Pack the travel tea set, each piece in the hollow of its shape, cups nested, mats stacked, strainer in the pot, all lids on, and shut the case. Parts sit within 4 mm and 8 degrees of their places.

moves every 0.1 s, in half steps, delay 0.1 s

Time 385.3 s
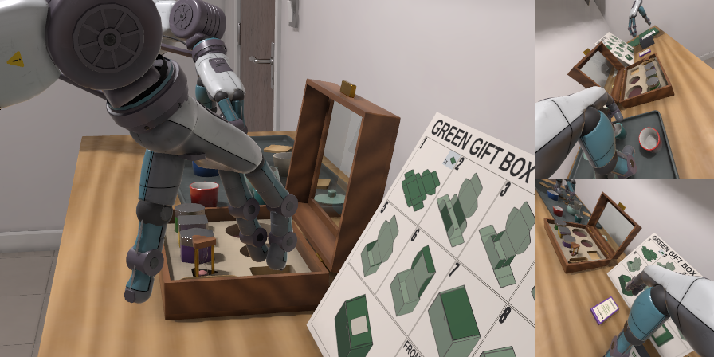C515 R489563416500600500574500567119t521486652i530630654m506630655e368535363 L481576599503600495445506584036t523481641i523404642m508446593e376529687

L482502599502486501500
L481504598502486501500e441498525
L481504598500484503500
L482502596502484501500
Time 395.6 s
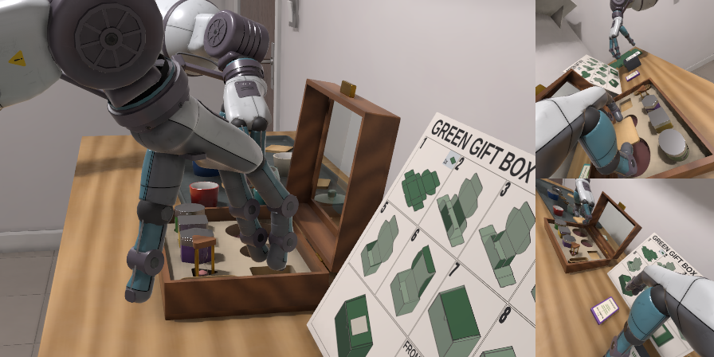C515 R489563416500600500574500567119t521486652i530630654m506630655e368535363 L494578536502599488472512595031t524477635i524407637m509444578e412530655

L524510406496506499500e546512429
L525504405496506499500
L525502405497506497500e542506422
L522504408497506497500
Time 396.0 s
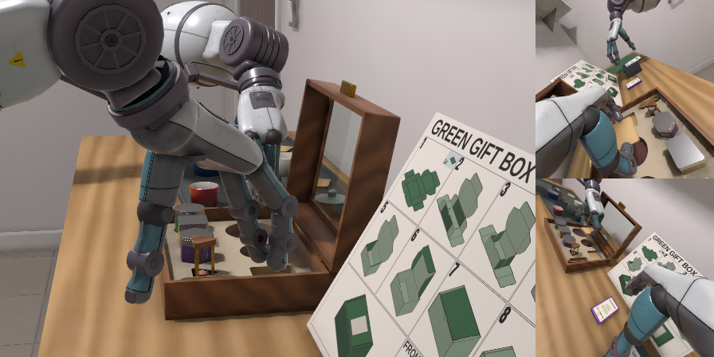C515 R489563416500600500574501567119t521486652i530630654m506630655e368534363 L499579516501599486477514596031t524477635i524407637m509444578e423532638

L522514418497506497500e532512427
L520528429497506500500
L516546455
L510558480e504532480
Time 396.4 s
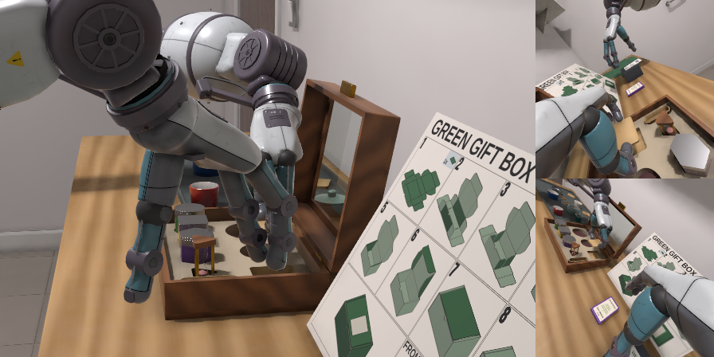C515 R489563416500600500574500567119t521486652i530630654m506630655e368535363 L504583498500599484482515597031t524477635i524407637m509444578e430535621

L505552497
L502538501
L500520500500500497500
L500506497
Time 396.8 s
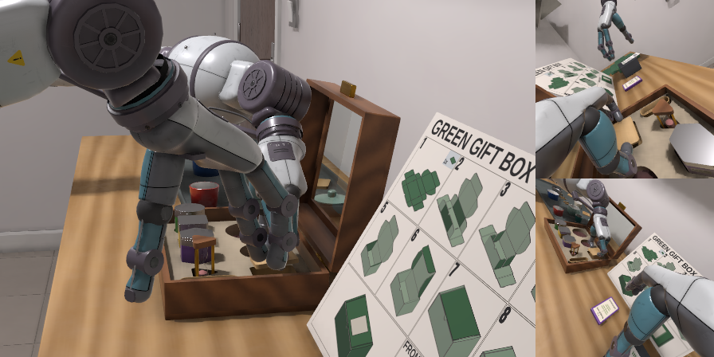C515 R489563417500600500574500567119t521486652i530630654m506630655e368534363 L505593497500599484482516597031t524477635i524407637m509444578e431541618

hold
hold
L502502501
hold
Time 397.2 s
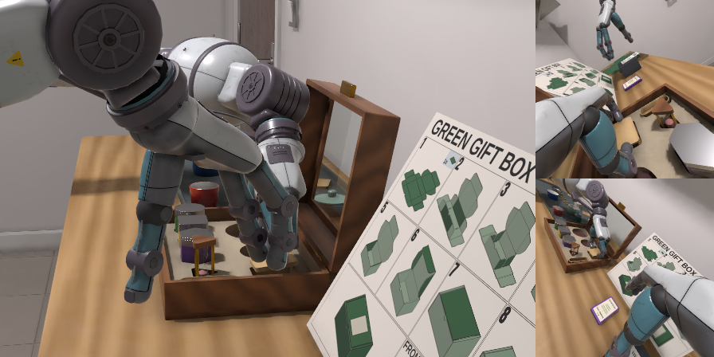C515 R489563416500600500574500567119t521486652i530630654m506630655e368534363 L505593497501599484482516597031t524477635i524407637m509444578e431542618

L501504498
L501506498
L500506500
L500504500
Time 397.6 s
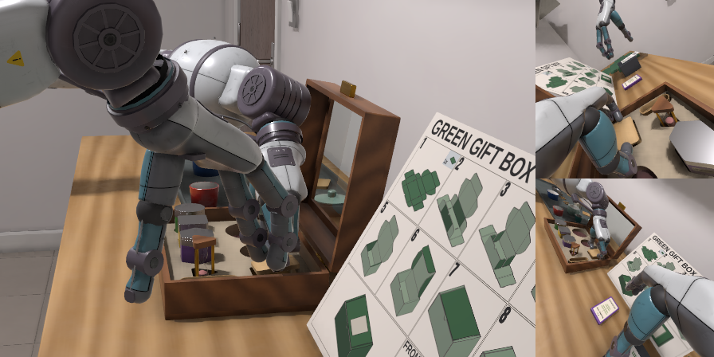C515 R489563416500600500574500567119t521486652i530630654m506630655e368534363 L505595497501599484482516597031t524477635i524407637m509444578e431542618

L500504500
L500504500
hold
hold
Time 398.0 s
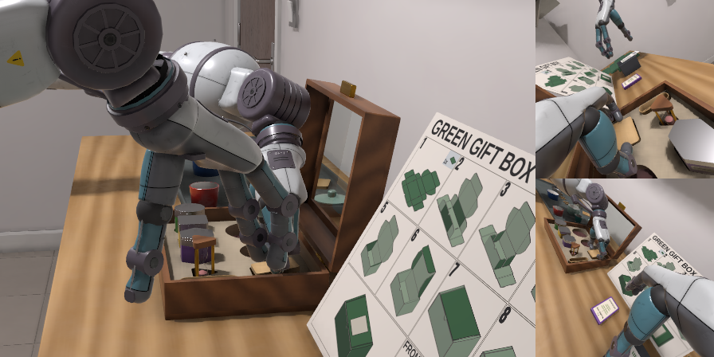C515 R489563416500600500574500567119t521486652i530630654m506630655e368534363 L505595497501599484482516597031t524477635i524407637m509444578e431543618

L498502499
Lt501494499
Li501506498
Lt500495499i500505499
Lt500498500i500501500
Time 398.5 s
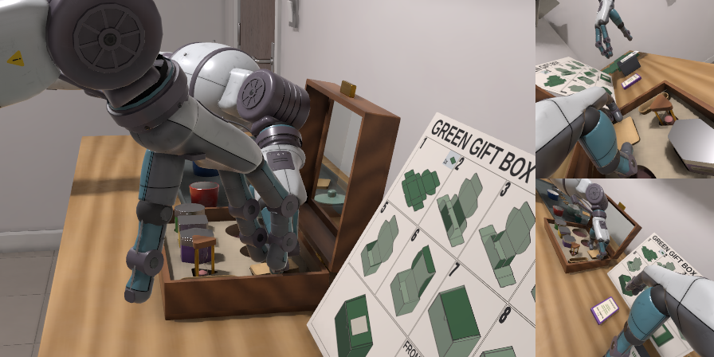C515 R489563416500600500574500567119t521486652i530630654m506630655e368534363 L505596497501599484482516597031t524477636i524407637m509444578e431543618

Lt500500501i500500501
Lt499501502i500499502
Li500499503
Lt497502503i499498503
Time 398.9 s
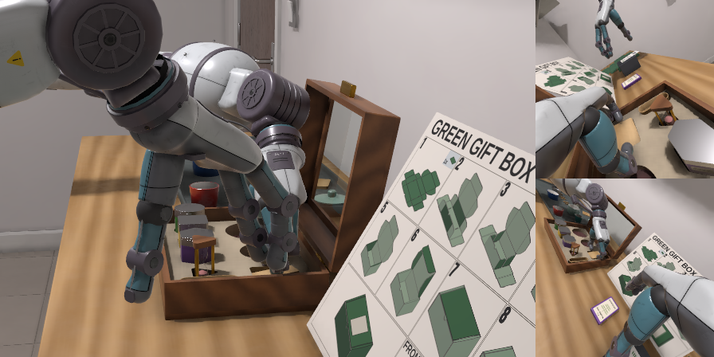C515 R489563416500600500574500567119t521486652i530630654m506630655e368534363 L505596497501599484482516597031t524477637i524406639m509444578e431543618

Lt499503503i499498502
Lt499503503
Lt499504503i500500501
L503504500t498504503
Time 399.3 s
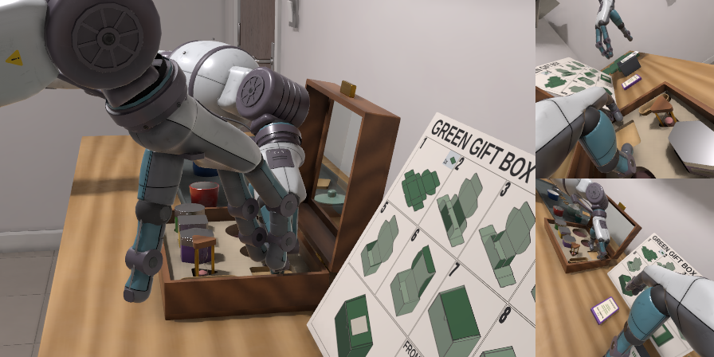C515 R489563416500600500574500567119t521486652i530630654m506630655e368534363 L505595497501599484482516597032t523477639i523404641m509444578e431543617

L502502501t498505502
L502502501
L502500501t498506501
hold
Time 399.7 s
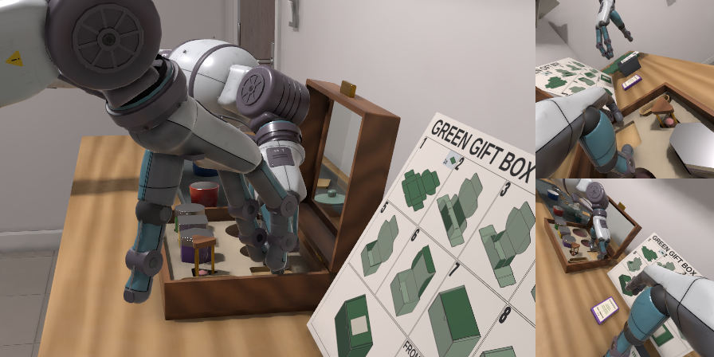C515 R489563416500600500574500567119t521486652i530630654m506630655e368534363 L505594496501599484482516597033t522478641i523405642m509444578e431542617

hold
Lt500503500
Lt501503500
L502500501t502502500e500494503
L499482502
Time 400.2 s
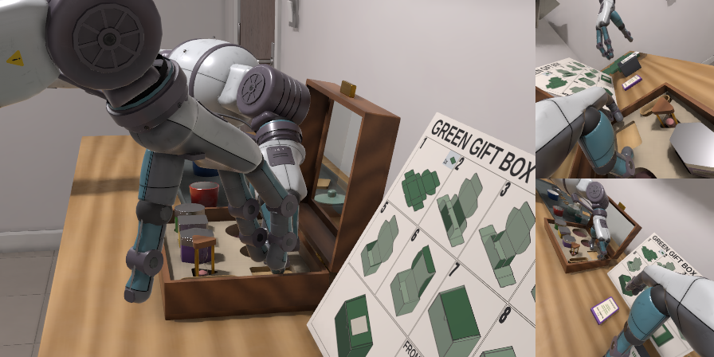C515 R489563416500600500574500567119t521486652i530630654m506630655e368534363 L505594497501599484482516597037t521481641i523405642m509444578e431542617

L497458503
L495434509t501499500i500499500m500501506e497464513
L491426522500496500500t501498500m500501507
L485444548502488501500t501498499m500500507
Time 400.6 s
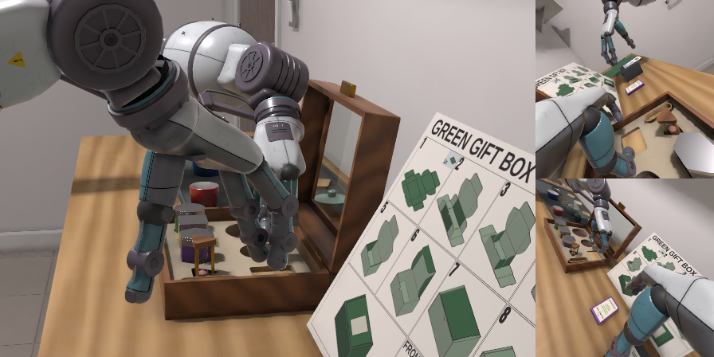C515 R489563416500600500574500567119t521486652i530630654m506630655e368535363 L504584498501599484481516597037t522482641i523404642m509445582e431537619

L479470572503478503500m500500507e468456576
L477488589503474503500m500500507
L475492595502474501500e452458591
L475500598503474503500m500500503
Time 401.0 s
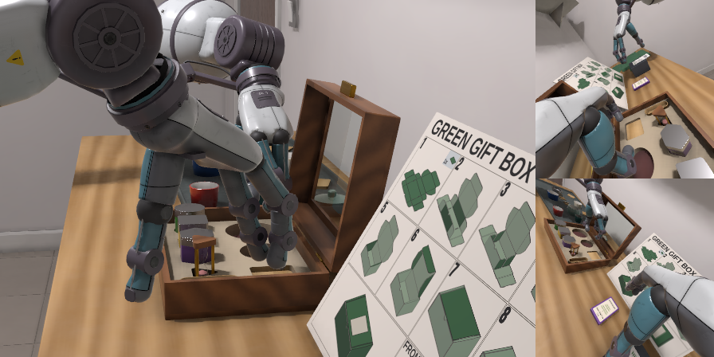C515 R489563416500600500574500567119t521486652i530630654m506630655e368534363 L500578514503599486466514593035t523480640i523404642m509445591e425528634

L475496598503474503500
Re500502500 L474496597503474503500e443466577
L475494598504474501500
L475494598504474501500
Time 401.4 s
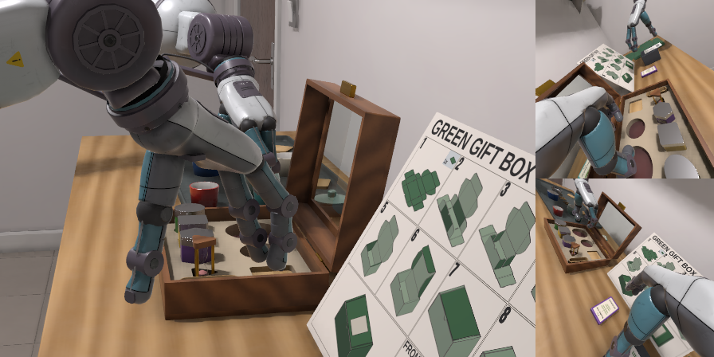C515 R489563416500600500574500567119t521486652i530630654m506630655e368534363 L495577536505599489448512584035t523480640i523404642m509445593e413520652

L474496597505474504500e439474563
Re502504501 L475496595505474504500
L476496594506472502500e437474554
L481502595506472502500
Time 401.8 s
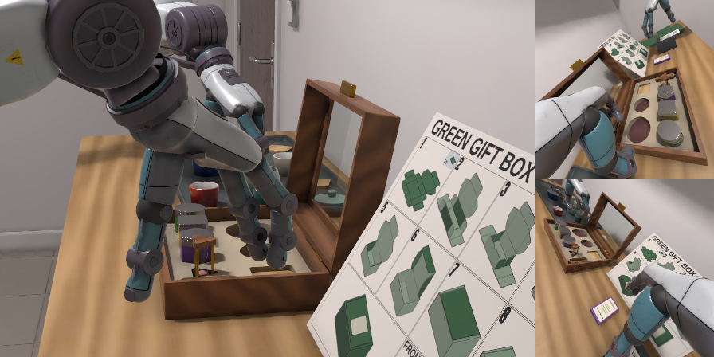C515 R489564416500600500574500567119t521486652i530630654m506630655e368534363 L489576557505600493431509572035t523480640i523404642m509445593e399515667

L489494594504472501500e442486545
L499500595502468501500
L507502594500466503500e452492533
L509506593500464503500
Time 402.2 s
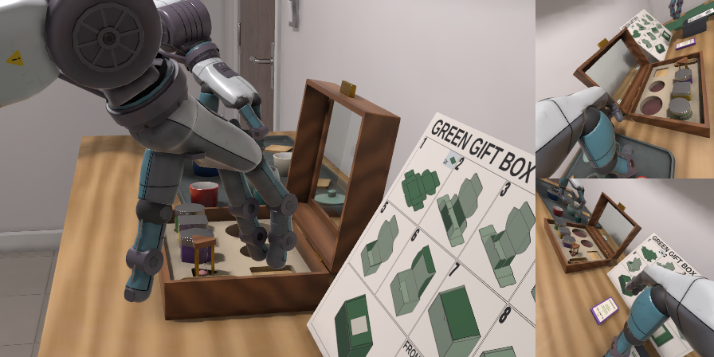C515 R489563416500600500574500567119t521486652i530630654m506630655e368535363 L488576578505600495416507554035t523480640i523404642m509445593e386513677

L513500591502464501500
L514502593502464501500e466498521
L517502592502464501500
L516502591502464501500
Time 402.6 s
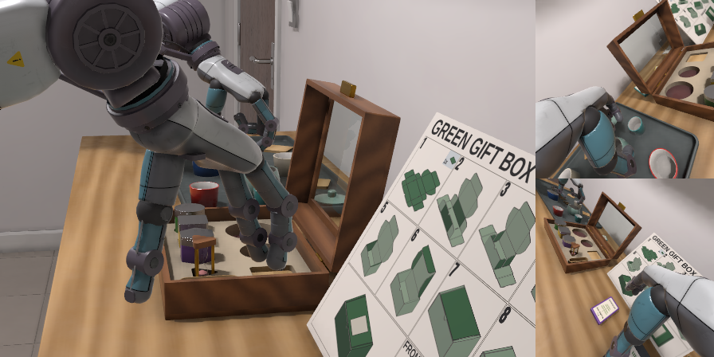C515 R489563416500600500574500567119t521486652i530630654m506630655e368535363 L491576598505600496405506530035t523480640i523404642m509445593e378513683

L516504591502464501500e474502514
L516504594502464501500
L514502593502464501500
L516500591502464501500e485498508
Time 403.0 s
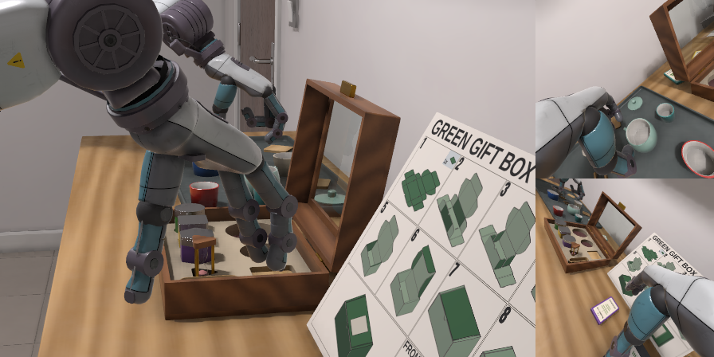C515 R489563416500600500574500567119t521486652i530630654m506630655e368535363 L494577619504600497400505503035t523480640i523404642m509445593e372514687

L516502594502464501500
L516500594502464501500
L514504593500464503500e496498502
L516502591502464501500
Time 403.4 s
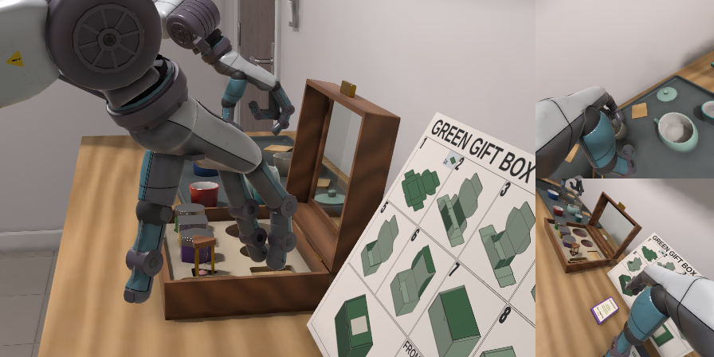C515 R489563416500600500574500567119t521486652i530630654m506630655e368534363 L498577639504600498403503476035t523480640i523404642m509445593e368514689

L516502588503464503500
L514504590503464503500e505500497
L516502591502464501500
L514502593502464501500
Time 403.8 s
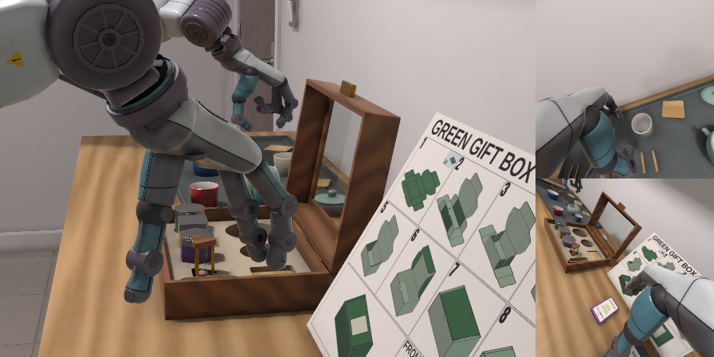C515 R489564416500600500574500567119t521486652i530630654m506630655e368534363 L501578659502600499413501450035t523480640i523404642m509445593e368514689

L514502593502464501500e515496492
L514504593502464501500
L517502592502464501500
L519504591503464503500e530500484
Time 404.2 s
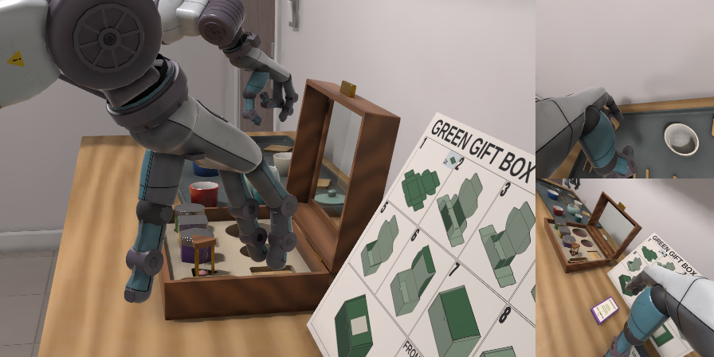C515 R489563416500600500574500567119t521486652i530630654m506630655e368535363 L504579680501600499430500429035t523480640i523404642m509445593e371514688

L517506590503464503500
L517504590502466501500
L514508587502466501500e538504478
L513524570502472501500
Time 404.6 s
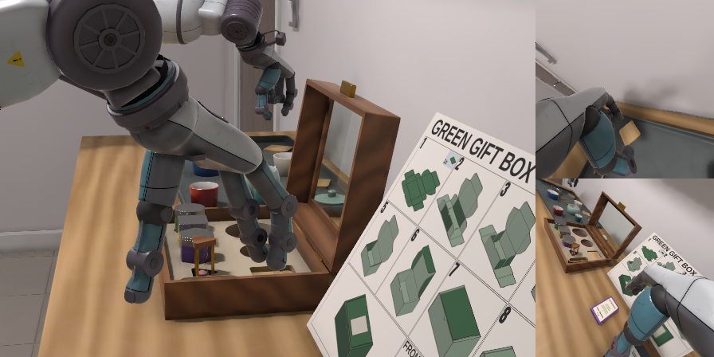C515 R489563416500600500574500567119t521486652i530630654m506630655e368534363 L507579700500600499451499413035t523480640i523404642m509445593e377515684

L510542552503480500500
L507562528503488500500
L502570510e512522495
L502560501
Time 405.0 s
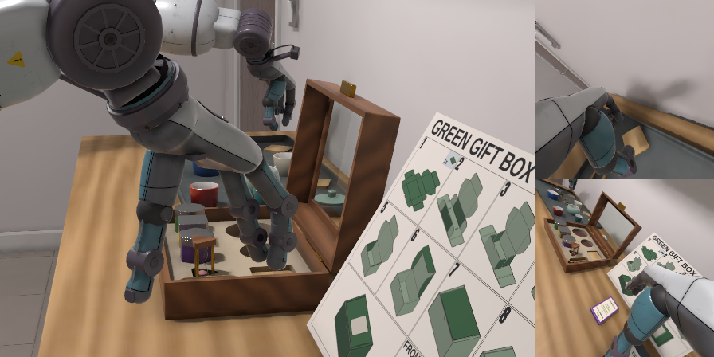C515 R489563416500600500574500567119t521486652i530630654m506630655e368535363 L509590709499600499464499407035t523480640i523404642m509445593e384519681

L501540498
L500520497
hold
hold
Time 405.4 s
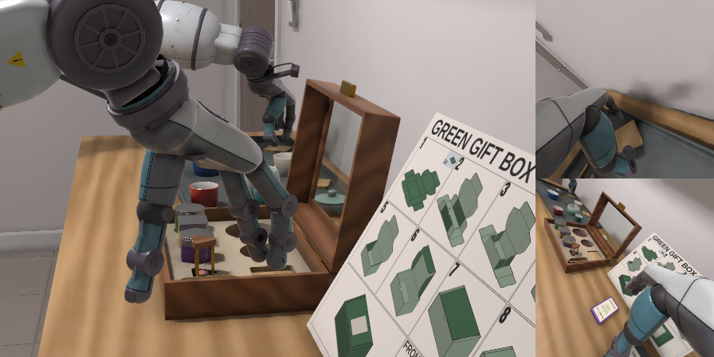C515 R489563416500600500574500567119t521486652i530630654m506630655e368535363 L509597709500600500463500407035t523480640i523404642m509445593e385522680

L500500500
L500502500
L503506500
L503512500
L500512500
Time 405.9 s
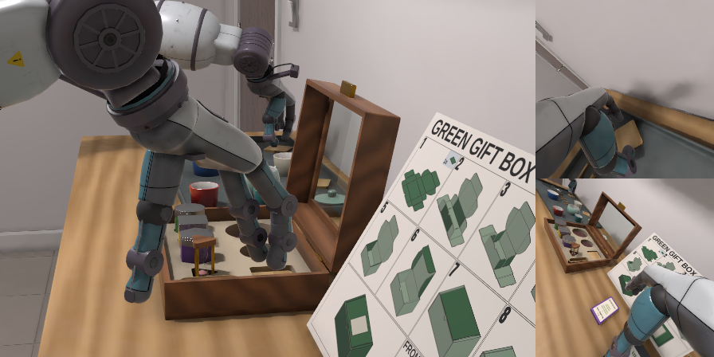C515 R489563416500600500574500567119t521486652i530630654m506630655e368535363 L509598709500600500463500407035t523480640i523404642m509445593e385523680

L500510500
L500508500
L500510500t500499499
L500510500t500497499i500503499m500500499
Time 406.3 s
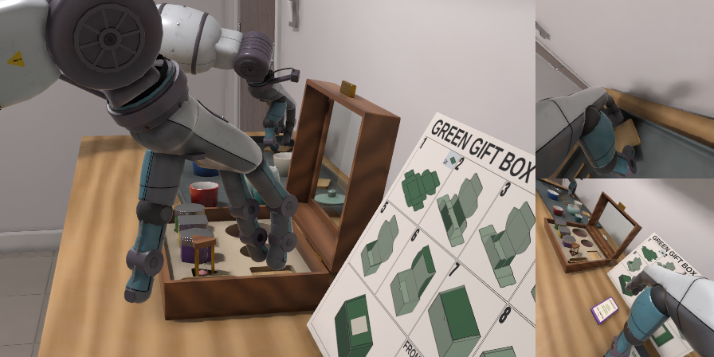C515 R489563416500600500574500567119t521486652i530630654m506630655e368535363 L509600709500600500463500407035t523480640i523404642m509445593e385524680

L500508500t500499498i500501498m500500501
L498510499t500499500i500501500m500500501
L500512500t500497500i500503500m500500499
L500514500t500496499i500504500m500501496
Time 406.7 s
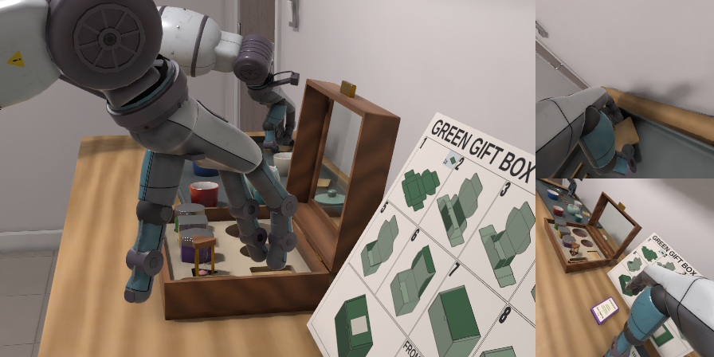C515 R489563416500600500574500567119t521486652i530630654m506630655e368535363 L509602709500600500463500407033t523478638i523405640m509445593e385525680

L500518500
L500520500m500500496
L498520499m500500497
Li500503500m500500497
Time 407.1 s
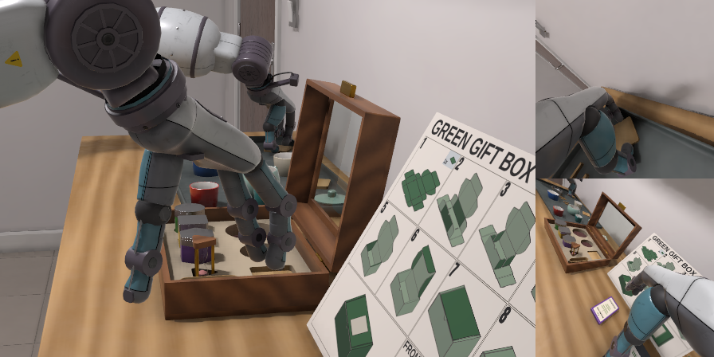C515 R489563416500600500574500567119t521486652i530630654m506630655e368535363 L509602710501600501464501407030t523477638i524406640m509446589e385525680

Lm500500498
Lt501498499
Li501503500
hold
Li500503500
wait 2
L501512498
L501506498
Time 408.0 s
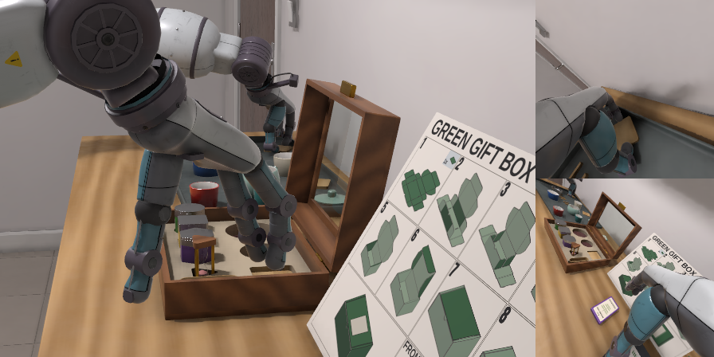C515 R489563416500600500574500567119t521486652i530630654m506630655e368535363 L509602710501600501463501407030t524476637i524406638m509446586e385525680

L500504497
L500500497
L500498500t500498499i500504499
L500498500
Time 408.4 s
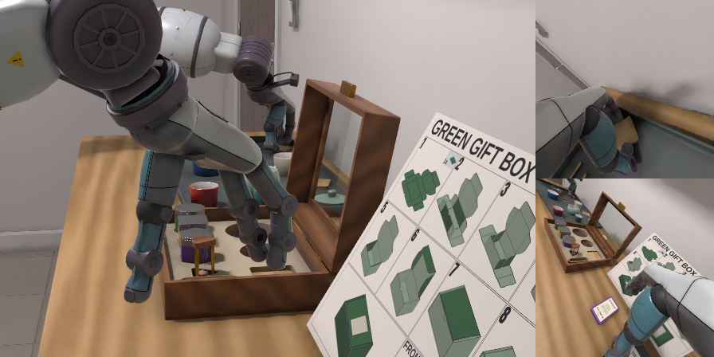C515 R489563416500600500574500567119t521486652i530630654m506630655e368535363 L509602709500600500463500407030t524476637i524406639m509446586e385525681

L500496500
L500496500t500497499
L500496500t500496499i500503499m500500499
L500496500i500504499m500499498
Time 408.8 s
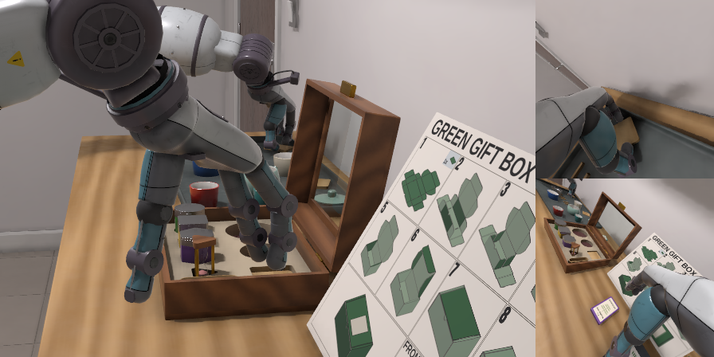C515 R489563416500600500574500567119t521486652i530630654m506630655e368535363 L509601709500600500463500407030t524477636i524407638m509446586e385525680

L500494500t501495499m500499497
L500494500i501505499m500499497
L500494500t501494498i501506498m500500497
L500492500t500493498m500500497
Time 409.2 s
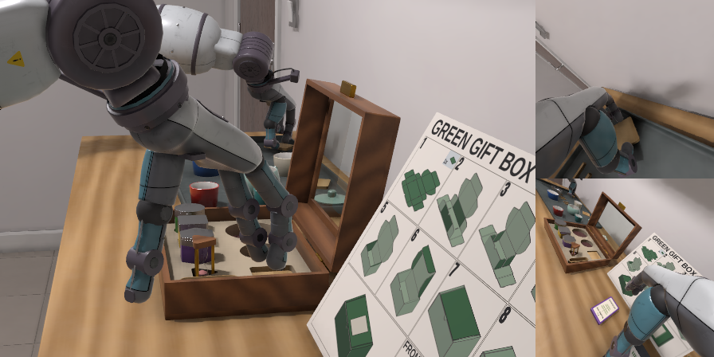C515 R489563416500600500574500567119t521486652i530630654m506630655e368535363 L509600709500600500463500407030t524476636i524407638m509445582e385524681

L500492500e501490498
L500492500m500499498
L500494500i501507498
hold
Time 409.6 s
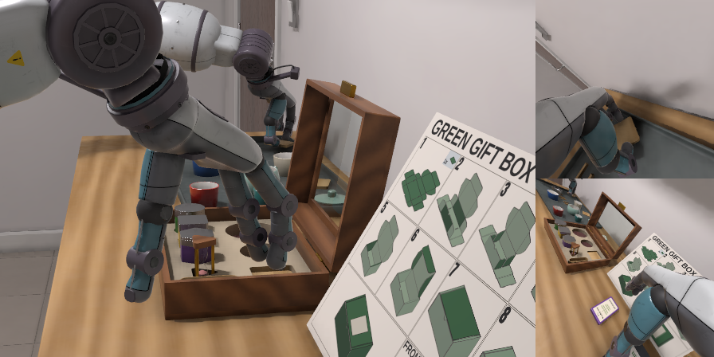C515 R489563416500600500574500567119t521486652i530630654m506630655e368535363 L509598709500600500463500407031t524476636i524407638m509444579e385523680

hold
L500480500
L500454500
L500432497
L496424489500502500500e492466501
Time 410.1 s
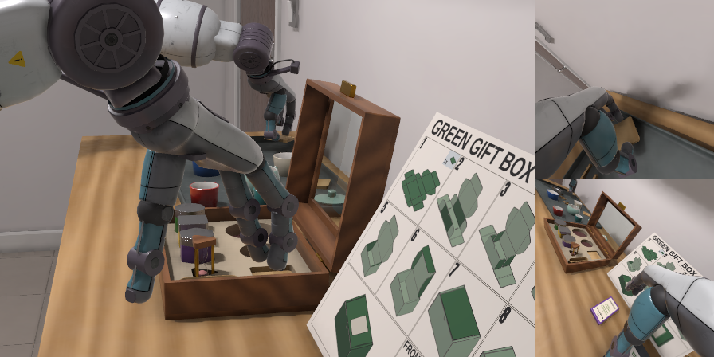C515 R489563417500600500574500567119t521486652i530630654m506630655e368535363 L509593709500600500463500407031t524476636i524407638m509444579e384521681

L494438471500512500500
L491462452500524500500
L489482440500532500500
L487496430498536499500e462494522
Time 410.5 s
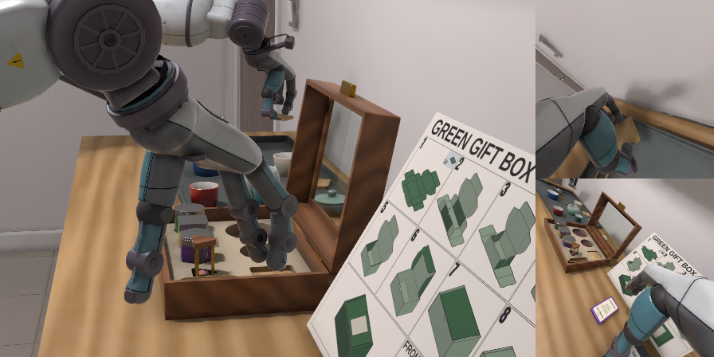C515 R489563416500600500574500567119t521486652i530630654m506630655e368535363 L508581703500600500455500411031t524476636i524407638m509444579e380516683

L485498426498536499500
L487496424498536499500
L484502425498536499500
L487500424498536499500e472500513
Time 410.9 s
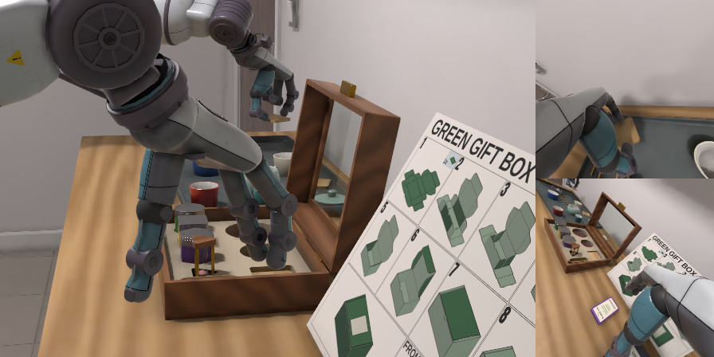C515 R489563416500600500574500567119t521486652i530630654m506630655e368534363 L505580688501600501433501426031t524476636i524407638m509444579e372515687

L487500427498536499500
L487498427497536497500
L484498427497536497500e481500510
L484500427498536499500
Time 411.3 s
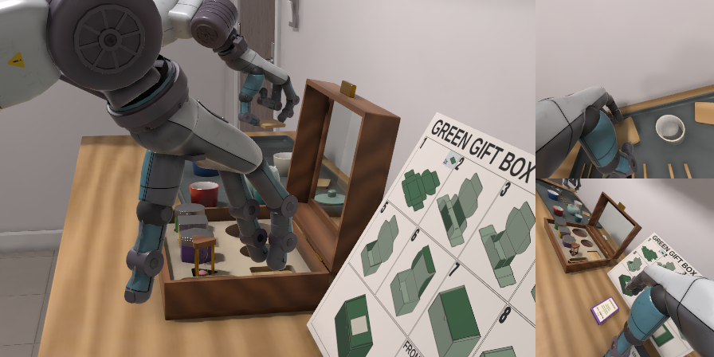C515 R489563416500600500574500567119t521486652i530630654m506630655e368535363 L502579671503600500416503447031t524476636i524407638m509444579e367516690

L485498426498536499500
L485502426497534500500
L487500424497534500500e492500503
L487500424498536499500
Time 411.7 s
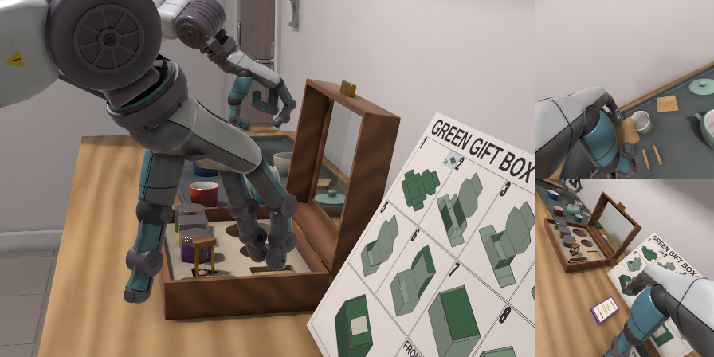C515 R489563416500600500574500567119t521486652i530630654m506630655e368534363 L498579655504600500404503471031t524476636i524407638m509444579e364516691

L487498424498536499500
L485498426497536497500
L485498426496536499500e504500498
L485498426497536500500
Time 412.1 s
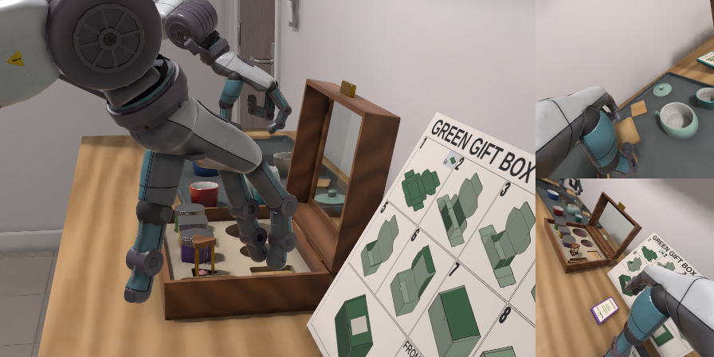C515 R489563416500600500574500567119t521486652i530630654m506630655e368534363 L495578639505600498400505497031t524476636i524407638m509444579e364517691

L487498424498536499500
L487500424498536499500e514500493
L488498426498536499500
L488498426498536499500
